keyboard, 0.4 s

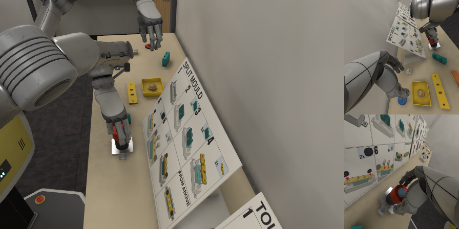R -143 550 536, 0 100 -1, 43 -1 -90, 66, tips 12 9 134, 26 92 136, 7 91 135, -11 44 69. L -73 401 863, 0 100 0, -58 0 82, 58, tips 13 -14 134, 25 -88 135, 7 -88 135, -11 -44 71. Camera 625, 3 66 75, 100 -4 0

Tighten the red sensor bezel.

R> q21 x1 thumb 0 1 0 ring 0 0 1
